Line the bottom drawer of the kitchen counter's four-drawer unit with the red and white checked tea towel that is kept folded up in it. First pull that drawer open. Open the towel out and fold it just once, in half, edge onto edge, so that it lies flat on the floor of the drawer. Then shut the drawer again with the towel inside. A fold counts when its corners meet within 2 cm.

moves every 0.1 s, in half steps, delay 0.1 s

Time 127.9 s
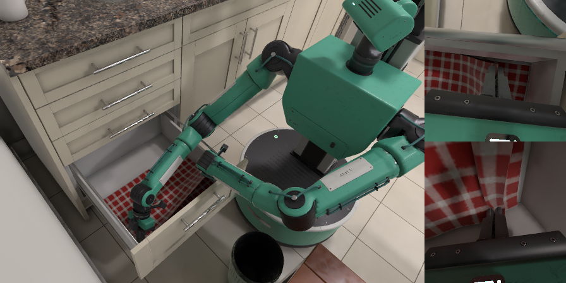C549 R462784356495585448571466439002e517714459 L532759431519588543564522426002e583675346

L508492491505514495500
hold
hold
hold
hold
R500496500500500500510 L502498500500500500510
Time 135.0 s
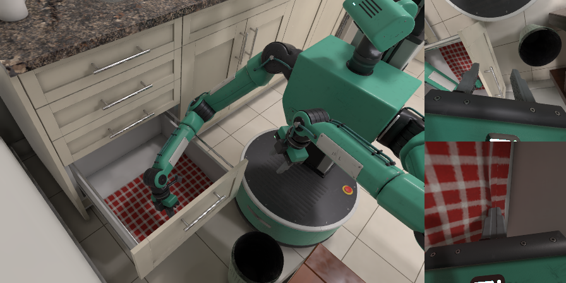C549 R493780382533587463572452449000e517715483 L574680389485599509527513405055e622606302

R446486443487514504500
R440496430483508503500
R439500423481506503500
R441502426483504503500
R446504433483504503500 L502498500
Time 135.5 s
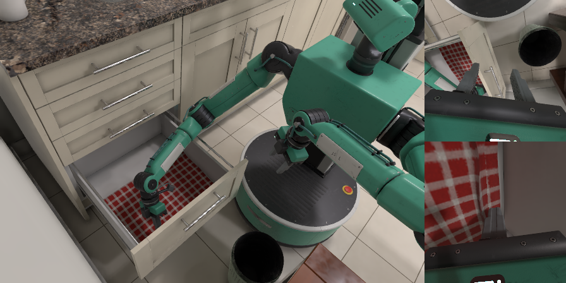C549 R479778367525582449566447447000e516715470 L574680389485599509527513405055e622606302

R452508444485504504500
R471518465
R486524486
R496524499
R498516502
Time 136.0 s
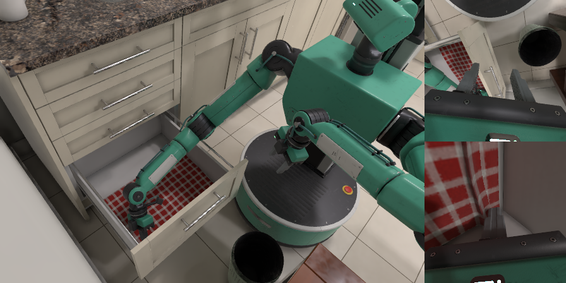C549 R469782355522578441566443451000e516711453 L574680389485599509527513405055e622605302

R500508500
R500502500
hold
hold
R502498500
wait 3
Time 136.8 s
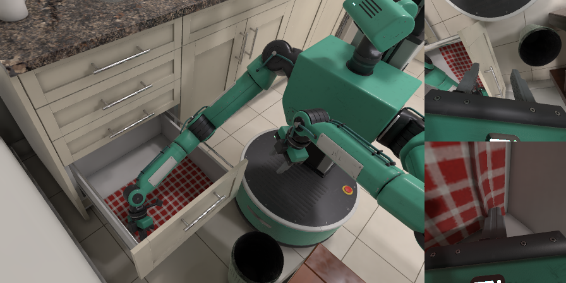C549 R468785355522578441566444451000e516711451 L574680389485599509527513405055e622605302

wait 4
R500498500
R500500500
hold
hold
R502498500
R502500502
hold
hold
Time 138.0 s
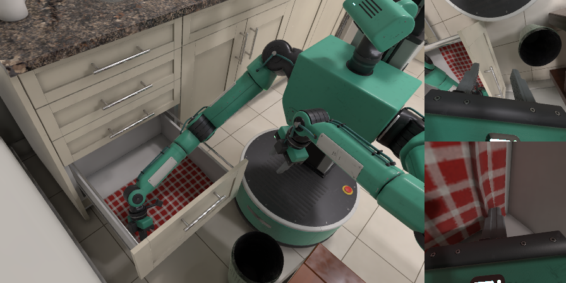C549 R468785355522578441566444451000e516711451 L574680389485599509527513405055e622605302

R500498500
R500500500
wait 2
R502498500
R502500500
hold
R500496500
